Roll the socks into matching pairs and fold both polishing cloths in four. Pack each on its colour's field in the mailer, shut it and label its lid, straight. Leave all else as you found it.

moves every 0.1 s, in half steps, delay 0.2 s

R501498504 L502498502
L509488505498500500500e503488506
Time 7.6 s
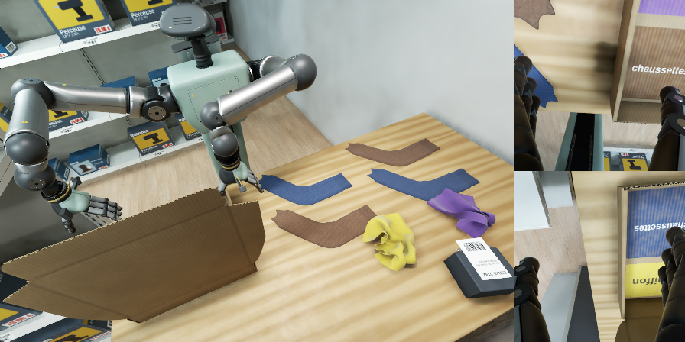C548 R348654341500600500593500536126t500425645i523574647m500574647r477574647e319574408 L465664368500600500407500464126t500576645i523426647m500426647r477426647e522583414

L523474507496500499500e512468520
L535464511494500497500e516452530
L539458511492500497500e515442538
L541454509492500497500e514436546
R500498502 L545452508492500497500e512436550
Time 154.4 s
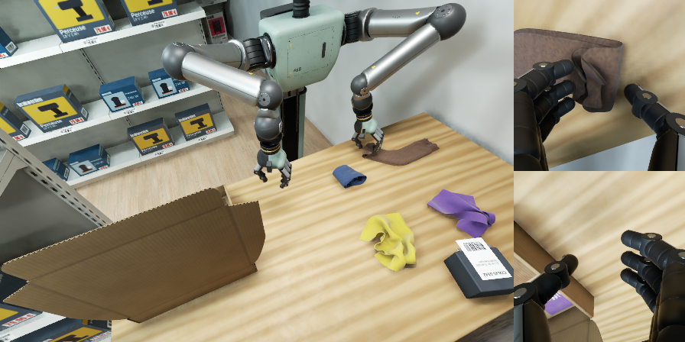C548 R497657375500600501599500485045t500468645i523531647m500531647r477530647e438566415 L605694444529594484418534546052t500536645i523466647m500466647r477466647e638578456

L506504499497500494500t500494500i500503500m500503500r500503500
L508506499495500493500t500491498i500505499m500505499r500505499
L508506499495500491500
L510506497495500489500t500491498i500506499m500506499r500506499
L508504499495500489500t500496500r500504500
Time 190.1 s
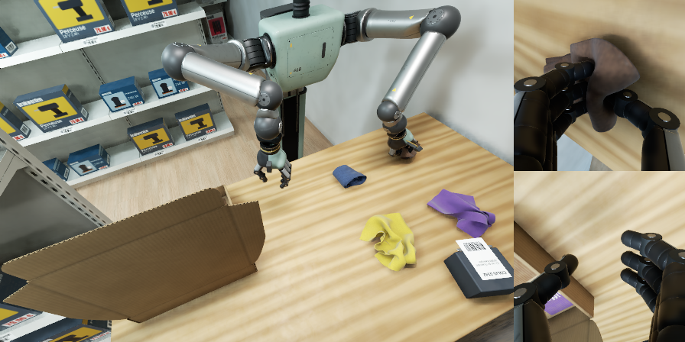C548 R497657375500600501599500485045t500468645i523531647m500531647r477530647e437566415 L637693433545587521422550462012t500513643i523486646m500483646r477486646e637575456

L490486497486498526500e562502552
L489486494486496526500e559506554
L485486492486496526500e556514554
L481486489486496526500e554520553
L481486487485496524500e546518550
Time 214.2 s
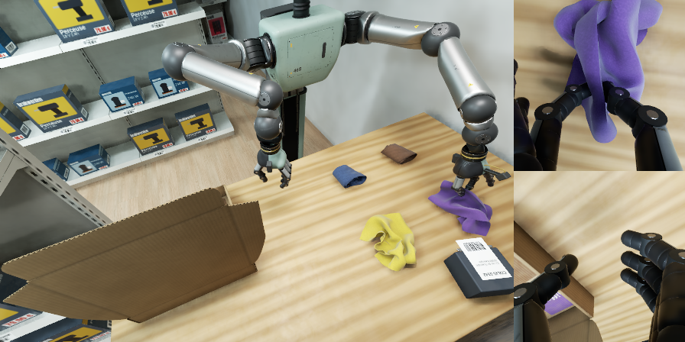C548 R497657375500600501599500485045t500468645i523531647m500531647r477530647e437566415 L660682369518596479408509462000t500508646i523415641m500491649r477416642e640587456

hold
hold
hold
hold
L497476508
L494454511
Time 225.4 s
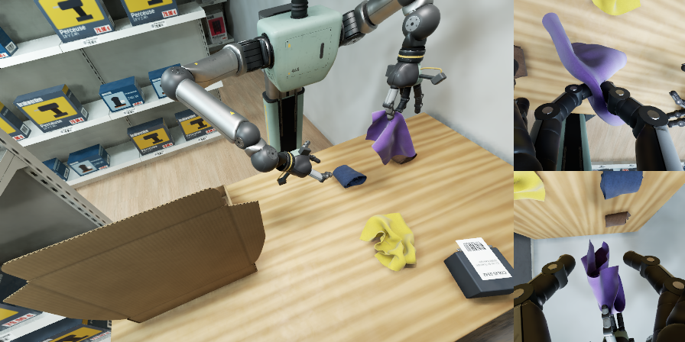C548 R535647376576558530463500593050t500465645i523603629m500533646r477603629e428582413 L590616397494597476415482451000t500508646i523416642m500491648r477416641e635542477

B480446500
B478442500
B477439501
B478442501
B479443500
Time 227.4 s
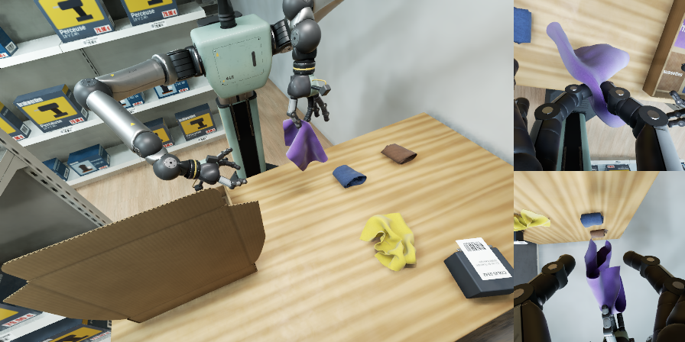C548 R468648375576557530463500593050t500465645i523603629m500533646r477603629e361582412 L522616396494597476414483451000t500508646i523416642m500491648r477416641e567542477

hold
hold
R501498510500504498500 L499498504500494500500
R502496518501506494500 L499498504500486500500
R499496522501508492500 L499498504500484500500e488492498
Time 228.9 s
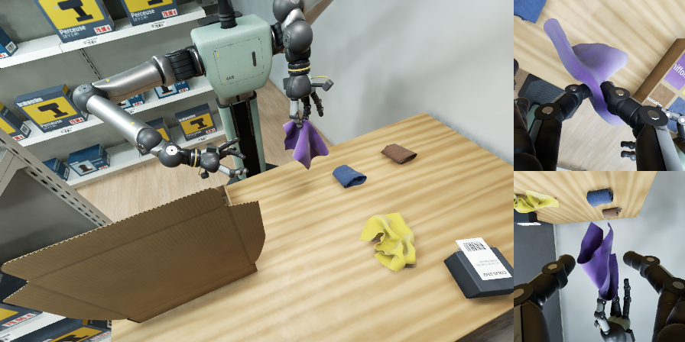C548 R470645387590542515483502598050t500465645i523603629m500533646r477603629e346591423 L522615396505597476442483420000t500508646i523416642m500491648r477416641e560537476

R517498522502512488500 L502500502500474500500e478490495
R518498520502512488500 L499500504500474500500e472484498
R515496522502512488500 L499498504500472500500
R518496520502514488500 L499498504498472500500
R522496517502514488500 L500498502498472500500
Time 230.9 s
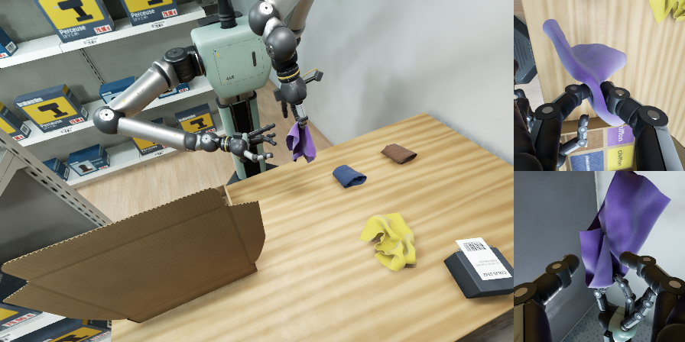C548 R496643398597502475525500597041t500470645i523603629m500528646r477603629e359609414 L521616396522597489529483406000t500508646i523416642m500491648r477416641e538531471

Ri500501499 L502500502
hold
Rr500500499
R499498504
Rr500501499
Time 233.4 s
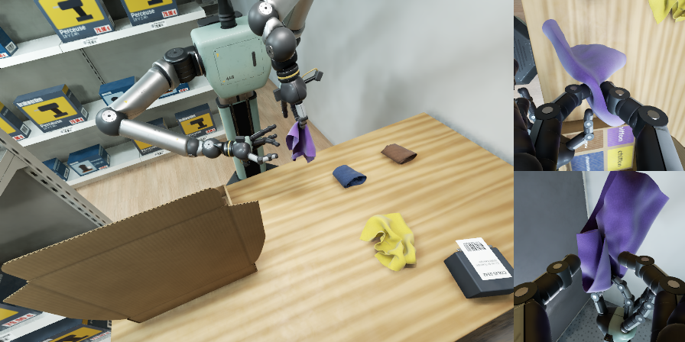C548 R499643395599500489511500599038t500471645i523602629m500527646r477603629e361607412 L522616396521597488524483404000t500508646i523416642m500491648r477416641e539531472

R506500487500474500500t500505499i500496504m500493498r500497503 L501498504498514500500
R506500489500474500500t500500501i500499500m500499500r500500499 L501498504500514500500
R506498489500474500500t500503499i500499500m500495499r500499500e529490482 L501498504500514500500
R506498489500474502500t500500501i500502498m500503502r500502498 L502498502500516500500
R508498489500474502500m500502501 L502498502500516500500
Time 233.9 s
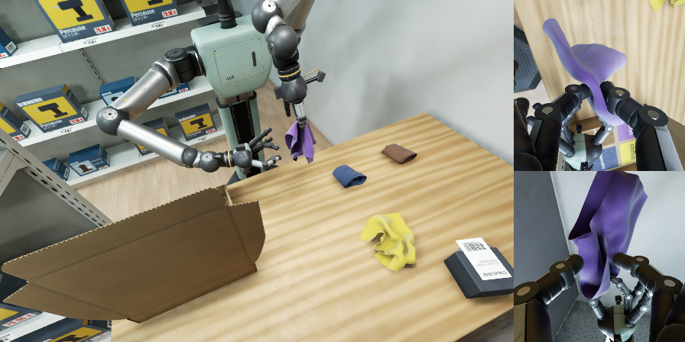C548 R500643392599500513487500599031t500474645i523600631m500522646r477601631e365605409 L522616396520597485511483402000t500508646i523416642m500491648r477416641e542530474

R506496489500476500500 L501500504500514500500
R506496489498476500500t500501500m500501500 L501500506500514500500
R505498491498478500500 L501498506500512500500
R505496491500480500500m500499500 L501498504500512500500e499496504
R505498493500482500500 L501498504500510500500
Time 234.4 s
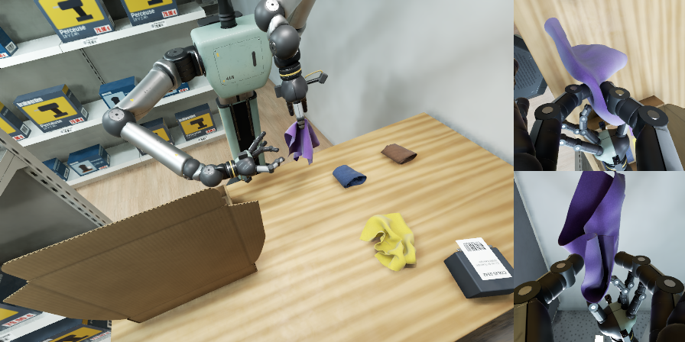C548 R501643389594501535465500594031t500475645i523602629m500524647r477603629e374605404 L522616396518597483497483402000t500508646i523416642m500491648r477416641e544530475

R505498495500484500500 L501498504500508500500
R502500498500490500500 L502498502500506502500
hold
hold
hold
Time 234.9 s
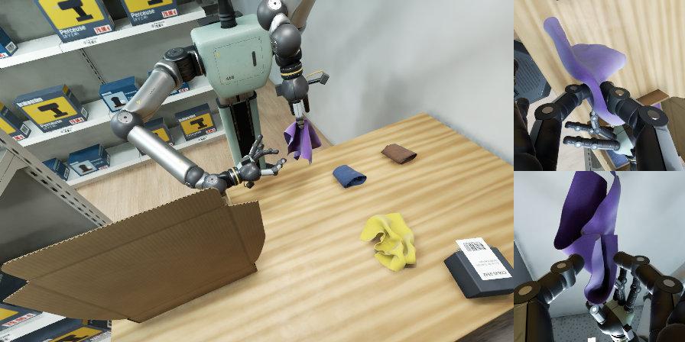C548 R501643387589501546454500589030t500475645i523602629m500523647r477603629e379606402 L522616396516597482491483402000t500508646i523416642m500491648r477416641e544529476

hold
R502498502
hold
hold
hold
hold
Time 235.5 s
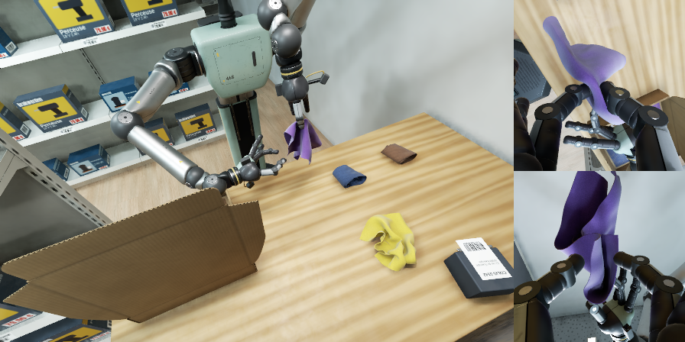C548 R501643387589500546454500589030t500475645i523602629m500523647r477603629e379606402 L522616396516597482491483402000t500508646i523416642m500491648r477416641e544529476

hold
hold
hold
hold
hold
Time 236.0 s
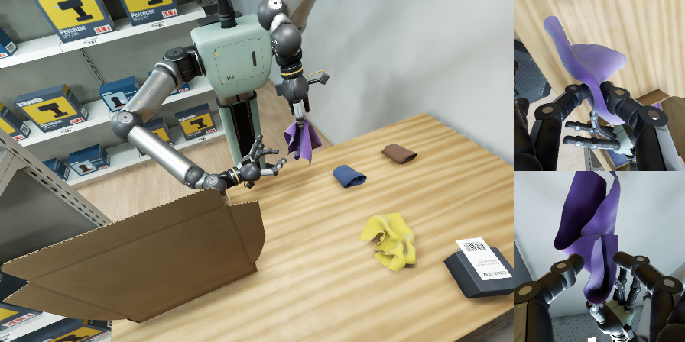C548 R501643387589500546454500589030t500475645i523602629m500523647r477603629e379606402 L522616396516597482491483402000t500508646i523416642m500491648r477416641e544529476

hold
hold
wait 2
R507498507
R515496512
R522496515t500501500
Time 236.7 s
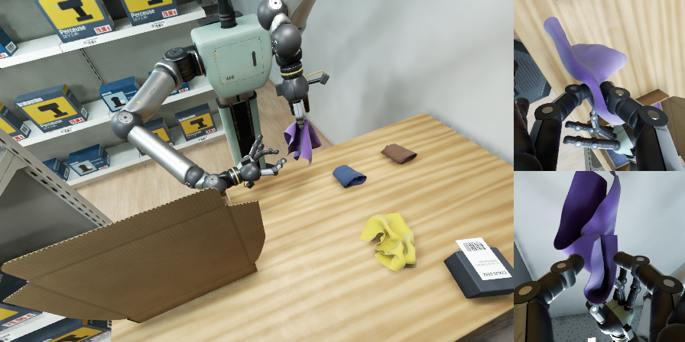C548 R502643387589500546454500589030t500475645i523602629m500523647r477603629e380606402 L522616396516597482491483402000t500508646i523416642m500491648r477416641e544529476

R526496518
R528498518
R526498516t500501500m500499500
R523498513t500503499i500499501m500495499r500499501
R519498511t500501500i500501500m500499500
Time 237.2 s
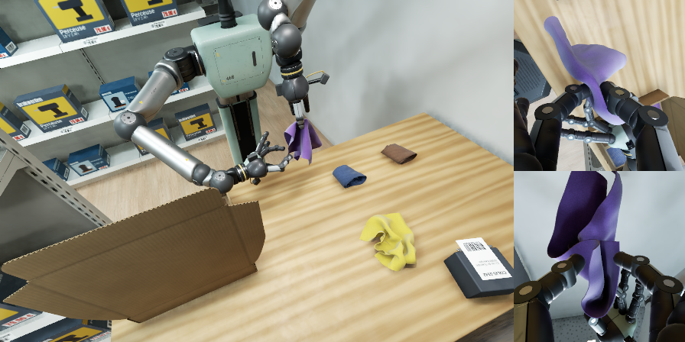C548 R508642391589500546454500589029t500476645i523602629m500523647r477603629e383606401 L522616396516597482491483402000t500508646i523416642m500491648r477416641e544529476

R511500508
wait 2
Rt500501500m500499500r500501499
hold
Rt500504499i500499500m500494498r500499501
Rt500501500i500501499m500499500r500501500
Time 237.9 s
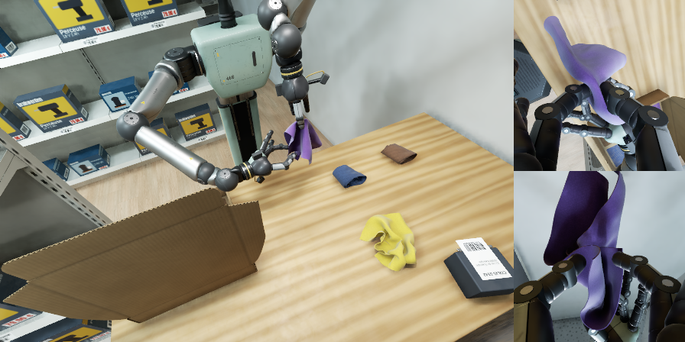C548 R511643392589500546454500589026t500477645i523602630m500521646r477602629e385607401 L522616396516597482491483402000t500508646i523416642m500491648r477416641e544529476

Rm500499500
Rt500504499i500502498m500495499r500498502
Rt500500501i500503497m500500501r500499500
Rt500501500i500502498m500498500
Rt500505499i500500499m500493498r500499501
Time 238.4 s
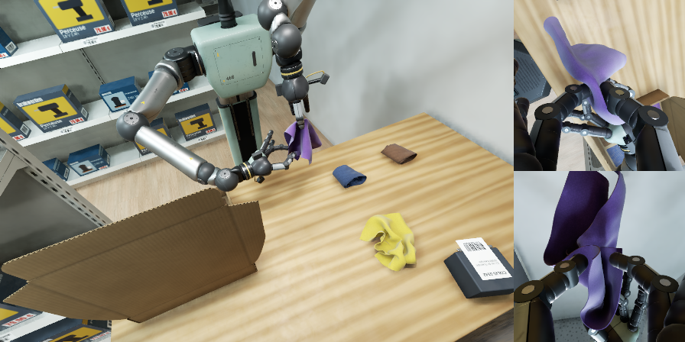C548 R511643392589500546454500589018t500480644i523600632m500516646r477601631e385607401 L522616396516597482491483402000t500508646i523416642m500491648r477416641e544529476

Rt500502500i500503497m500498500r500503497
Rt500501500
Rt500504499i500504497m500496499r500502498
Rt500501501i500505496m500501501r500503497
Rt500502499i500503497m500497499r500503497
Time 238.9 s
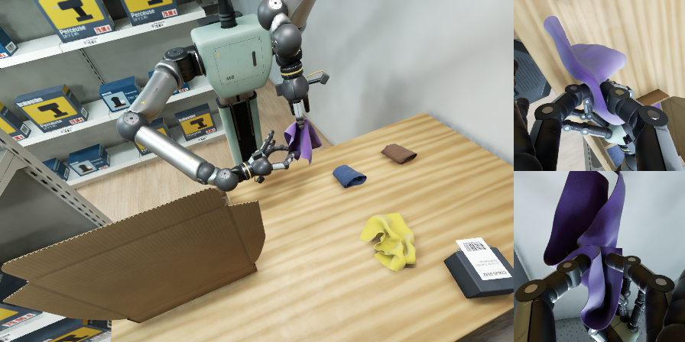C548 R511643392589500546454500589014t500482644i523599633m500514646r477599632e385607401 L522616396516597482491483402000t500508646i523416642m500491648r477416641e544529476

Rt500499501i500502498m500502502r500504496
Rt500502501m500499501
Rt500501500m500499500
Rt500505498i500501499m500492497r500502498
Rt500502500i500503497m500499500r500504496
Rt500501500m500498500
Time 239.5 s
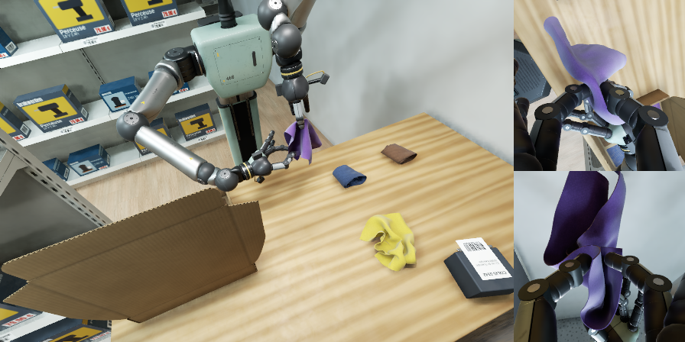C548 R511643392589500546454500589010t500484645i523600632m500512646r477598633e385607401 L522616396516597482491483402000t500508646i523416642m500491648r477416641e544529476

Rt500504499i500501499m500495498r500503497
Rt500501501i500504497m500502501r500505495
Rt500502500i500503497m500498500r500505496
Rt500504499i500501499m500494498r500503498
Rt500509496i500495504m500486493r500498501
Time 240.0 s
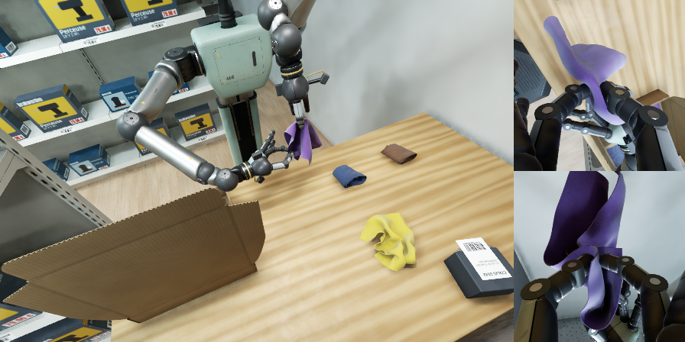C548 R511643392589500546454500589002t500488644i523599633m500507645r477597634e385607401 L522616396516597482491483402000t500508646i523416642m500491648r477416641e544529476

Rt500509496i500494505m500487494r500494505
Ri500494505r500494505
Ri500494505r500493505
Ri500493505
Rr500496503
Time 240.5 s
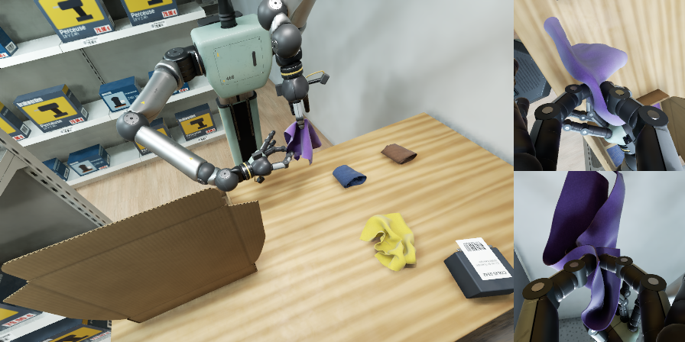C548 R511643392589500546454500589000t500489644i523595636m500505644r477594636e385607401 L522616396516597482491483402000t500508646i523416642m500491648r477416641e544529476

Rr500495503
Ri500496502
Ri500496502r500498501
Ri500496502r500498501
Ri500495502r500497501
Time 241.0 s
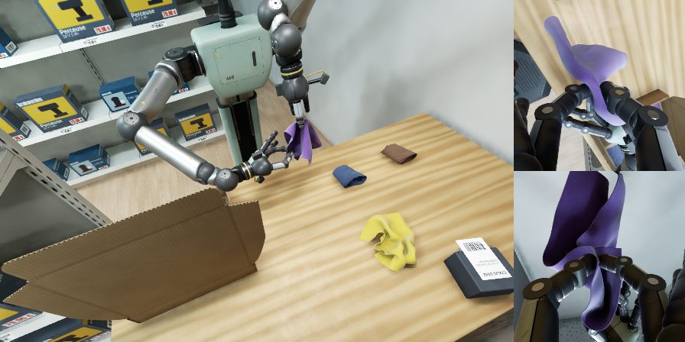C548 R511643392589500546454500589000t500489644i523586641m500505644r477586641e385607401 L522616396516597482491483402000t500508646i523416642m500491648r477416641e544529476

Ri500495502
Ri500495502r500497502
Ri500496502r500496502 Lt500492497i500499500m500512495r500499500
Rr500496502 Lt500497497i500493496m500507496r500494497
Rr500498501 Lt500503499i500486491m500500498r500487492
Rr500499500 Lt500506499i500485489m500497498r500487491
Rr500499500 Lt500506499i500488491r500488491
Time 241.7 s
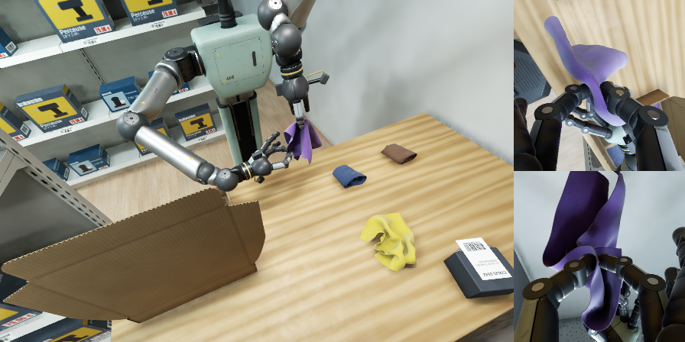C548 R511643392589500546454500589000t500489644i523579645m500505644r477580645e385607401 L522616396516597482491483402000t500508646i523412640m500491648r477413640e544529476

Lm500496499r500492494
Rr500498500 Lm500498500r500495496
Lt500501500
Lt500503500m500497500
Lt500504500m500496500r500498498
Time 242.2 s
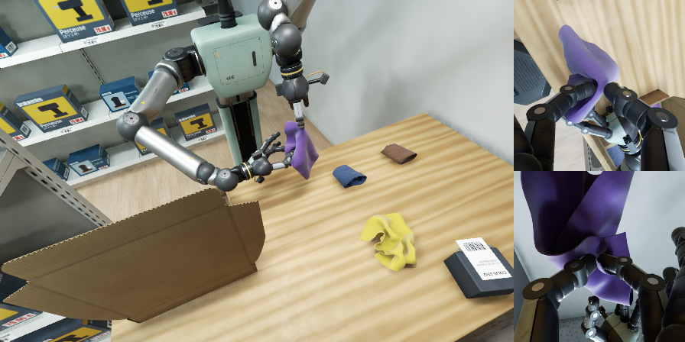C548 R511643392589501546454500589000t500489644i523578645m500505644r477577645e385607401 L522616396516597482491483402009t500514645i523397629m500487646r477398630e544529476

hold
Lr500497497
Lt500503500m500498500
Lt500505500m500495500
Lr500497497
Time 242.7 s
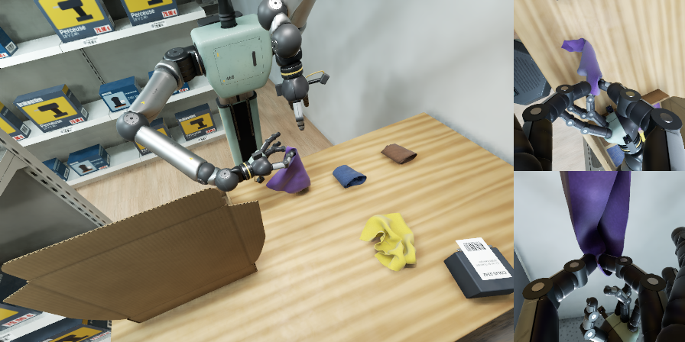C548 R511643392589501546454500589000t500489644i523578645m500505645r477577645e385607401 L522616396516597482491483402016t500518645i523397629m500484646r477399631e544529476

hold
hold
hold
Lt500503500m500497500
Lt500505500m500496500
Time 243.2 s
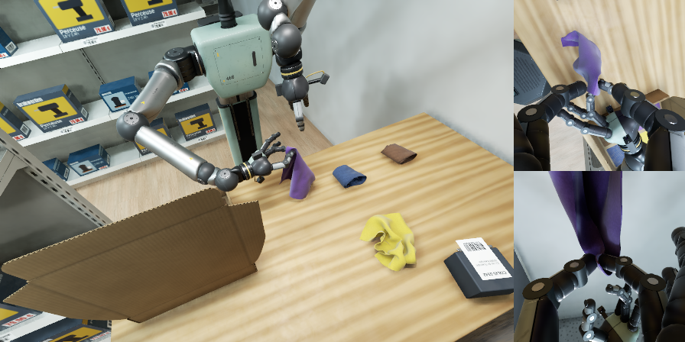C548 R511643392589501546454500589000t500489644i523578645m500505645r477577645e385607401 L522616396516597482491483402025t500522645i523397629m500479646r477400631e544529476

hold
hold
R498494502 L507496505t500502500m500498500
R492488497497502506500 L521490511503498504500
R485482494494502511500 L534484515509496509500t500501500
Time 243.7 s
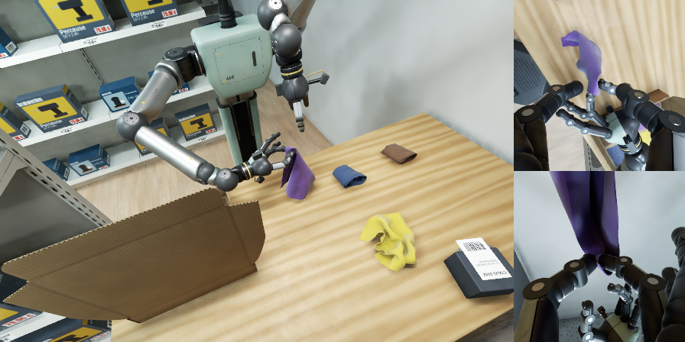C548 R511643392589501546454500589000t500489644i523578645m500505645r477577645e385607401 L522616396516597482491483402034t500527645i523397629m500475646r477400631e544529476

R483476494492502513500 L542482518511494509500t500501500m500499500
R485476494492504513500 L546484518511494509500t500502500m500499500
R487476494492504515500e489450505 L548486518511494511500
R489474494492502515500e496448501 L548486516512492514500m500498500
R493474495492502517500 L546490516512492514500
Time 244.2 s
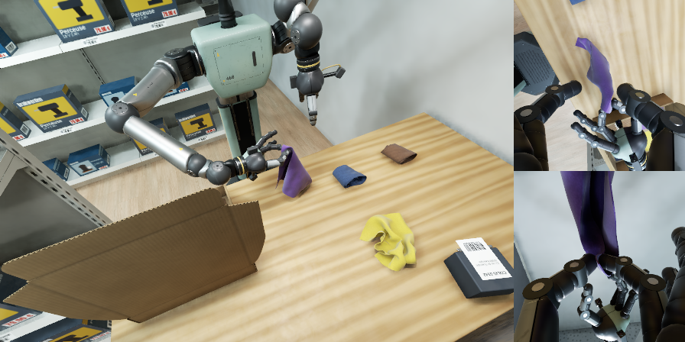C548 R506638389589512543457500590000t500489644i523578645m500505645r477577645e380598401 L532612400509599491496491400037t500528645i523397629m500474646r477399631e549529479

R495474495494502517500 L544494518510492513500m500499500
R496472497492502517500 L542500518504490515500
R496470497491502519500 L542504518500488516500
R500468498491502521500 L542510516498488518500
R501470496491502521500 L543514514495488520500
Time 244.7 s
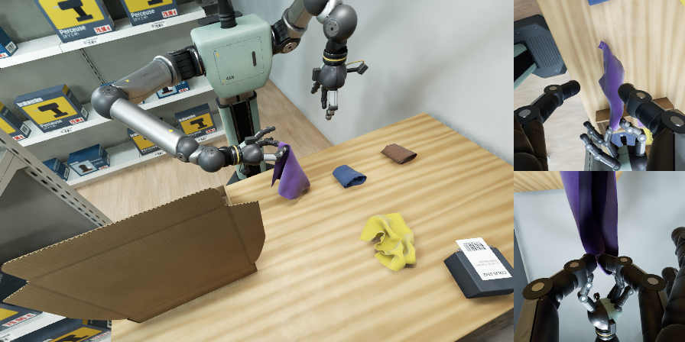C548 R504631387587531539459500591000t500489644i523578645m500505645r477577645e378582404 L544611404494600499507499400039t500529645i523397629m500472647r477399631e560532483

R501470496491504521500 L543518512495488520500
R501470496491504521500 L543520510495488520500e560544516
R501470496489502521500 L539524509495486520500
R503472496489502521500 L537526507495486520500
R504470499491502521500 L533528506495486520500
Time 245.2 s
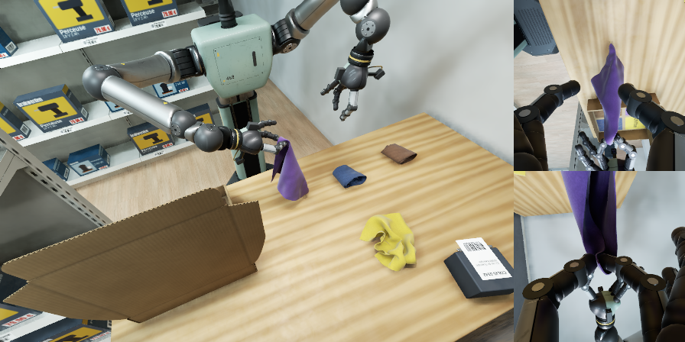C548 R504624385580550534462500592000t500489644i523578645m500505645r477577645e381568406 L556616406476597493519498402039t500529645i523397629m500472647r477399631e577542489

R502472498491502521500 L529530506495486522500e551556515
R500474500491502521500 L526532505495486522500e551562515
R500476500491502521500e531464510 L522534505495488520500
R502478502491502521500e535466509 L514532504495488520500
R501478504491500521500 L506530503495490520500
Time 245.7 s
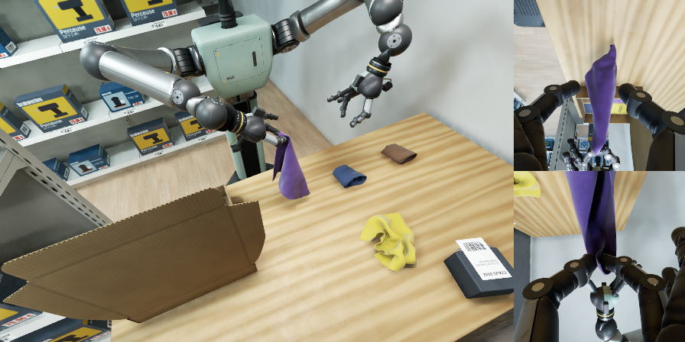C548 R505617384569567527464500593000t500489643i523578645m500505645r477577645e387556410 L563625407459590485532499405039t500529645i523398629m500472647r477399631e590556495

R501478504491500521500 L502530502493494521500
R501480504491500521500 L500532502491498521500
R504482503491500519500 L499534504491500521500
R502484502491500519500 L499536504491500521500
R502486502493500519500 L500536502491500519500
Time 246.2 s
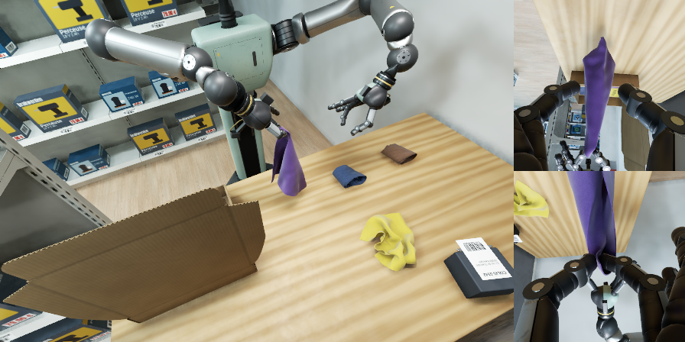C548 R505613385556580522464500593000t500489643i523578645m500506645r477577645e395547413 L564633407445581479536500407039t500529645i523398629m500472647r477399631e597566500

R501484504494500517500 L498538502491500519500
R501488504494500515500 L499536504492500517500
R501488506494500515500 L499534504494500517500
R501488506494500515500 L498532502494500517500
R503488504492500513500 L498530502494498515500
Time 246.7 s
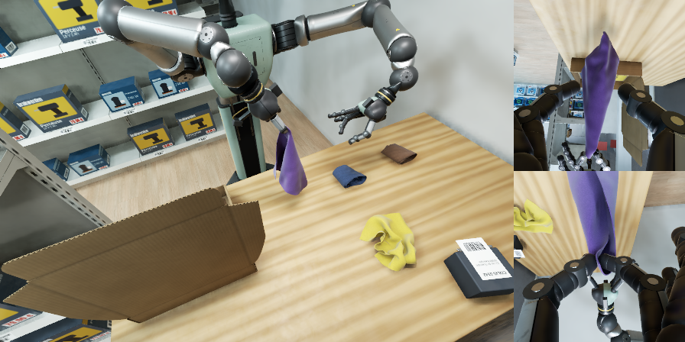C548 R506609385541590516464499593000t500489643i523578645m500506645r477577645e408537420 L564644407430567473536500407039t500529645i523397629m500472647r477399631e602579505

R502492502494500513500 L498526502494498513500
R499494504496500512500 L497522504494500511500
L498512502
R498498502
hold
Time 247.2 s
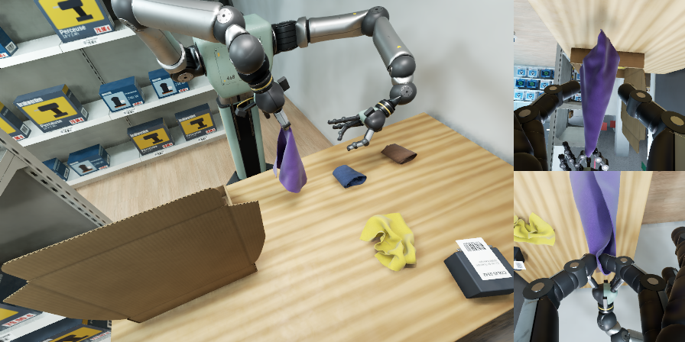C548 R508608386531594513464499593000t500489643i523578645m500506645r477577645e417533424 L565651407423557471536500407039t500529645i523398629m500472647r477399631e603587506

hold
hold
hold
R496500501 L494498501
R494502501
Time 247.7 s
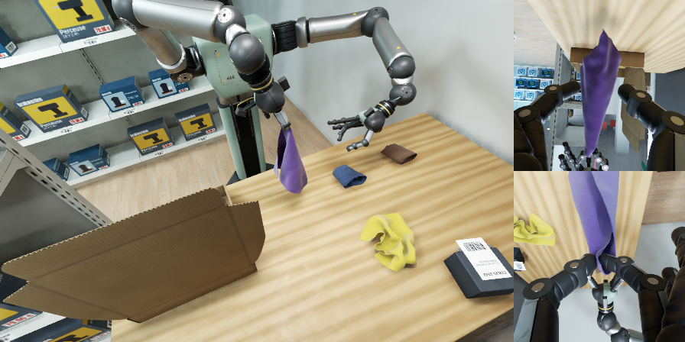C548 R507608385531594513464499593000t500490643i523578645m500506645r477577645e417533424 L564651407424557471536500407039t500529645i523397629m500472647r477399631e603587506

hold
hold
hold
hold
R496498501
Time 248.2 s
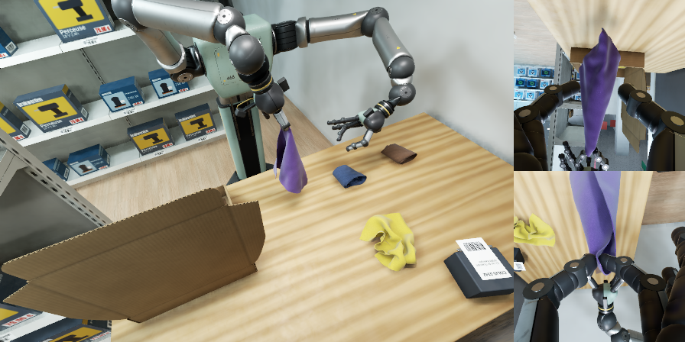C548 R507608385531594513464499593000t500490643i523578645m500506645r477577645e416533424 L564651407424557471536500407039t500529645i523398629m500472647r477399631e603587506

hold
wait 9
R497496504500508500500
R497496504500516500500
R496496501498522500500
R496496501498524500500
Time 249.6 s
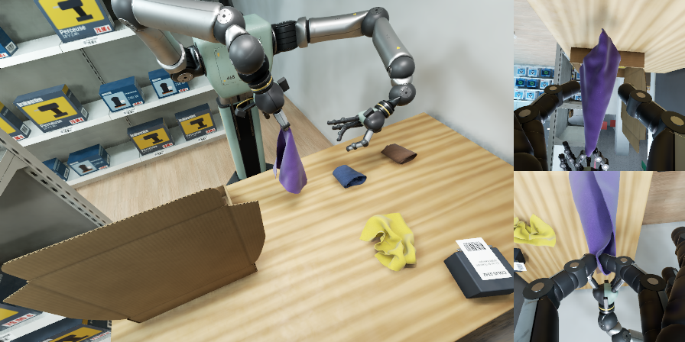C548 R507608386532594511468499595000t500490643i523578645m500506645r477577645e415533424 L564651407424557471536500407039t500529645i523398629m500472647r477399631e603587506

R496496503500524498500
R497498504500524498500
R496498501500524500500
R498496502500526500500
R497496504500526500500e503496504
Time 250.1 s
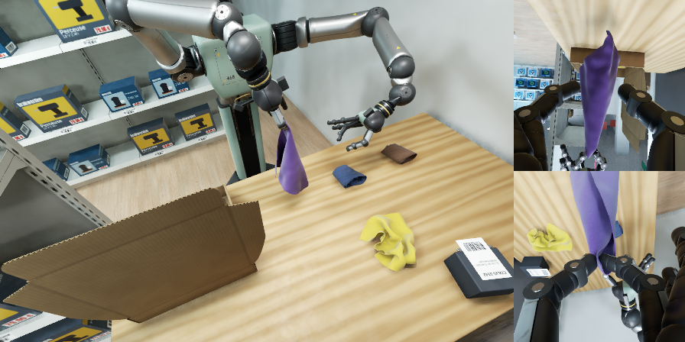C548 R507607386534594504489500599000t500490643i523578645m500506645r477577645e412533424 L564651407424557471536500407039t500529645i523398629m500472647r477399631e603587506

R497498504500528500500
R497496504500528500500
R498496502500528500500
R498496502500530500500
R497496504500530500500
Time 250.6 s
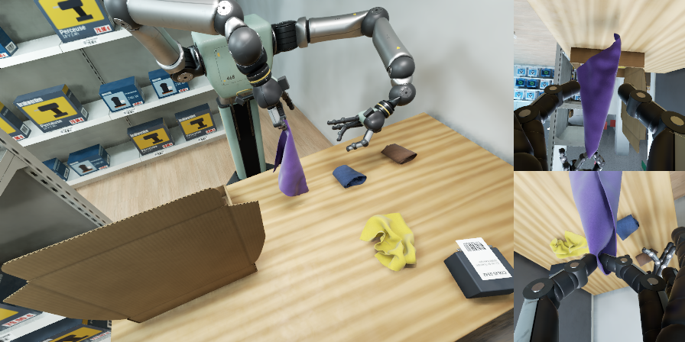C548 R507607386533594495515500599000t500490643i523578645m500506645r477577645e412532425 L564651407424557471536500407039t500529645i523398629m500472647r477399631e603587506

R497496504498530500500
R497498504500530500500
R497496504500530500500
R498496502500532500500
R498496502500532500500e519494509
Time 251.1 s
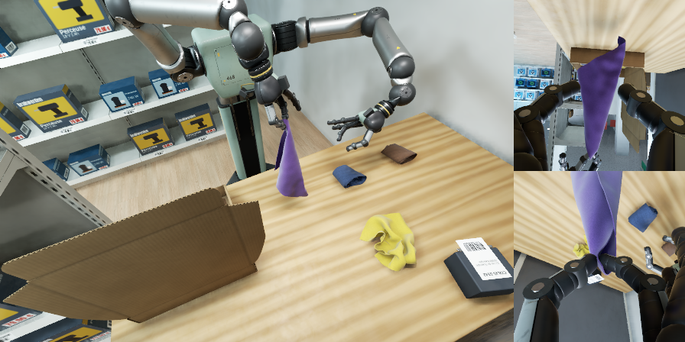C548 R507606386531594486543500590000t500490643i523578645m500506645r477577645e413531425 L564651407424557471536500407039t500529645i523398629m500472647r477399631e603587506

R498496502500532500500
R497496504498530500500
R499498504500530500500
R499496504500532500500
R498496502500532500500
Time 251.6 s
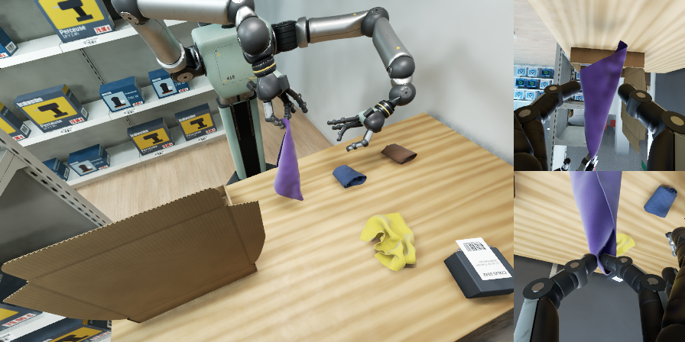C548 R508606386526594478566500575000t500490643i523578645m500506645r477577645e416530427 L564651407424557471536500407039t500529645i523397629m500472647r477399631e603587506

R498498502500530500500
R498498502500530500500
R498498502500530500500
R498496502498530500500
R498498502498530500500e533498512
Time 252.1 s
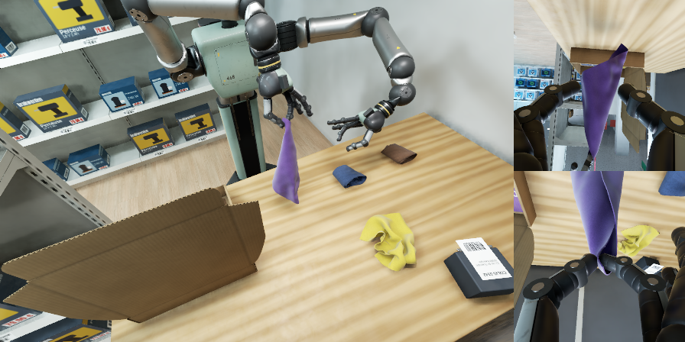C548 R508605386517594471586500551000t500490643i523578645m500506645r477577645e423530429 L564651407424557471536500407039t500529645i523398629m500472647r477399631e603587506

R498496502500530500500
R498496502500528500500
R500498502500526500500
R498498502500528500500
R496496501500528500500
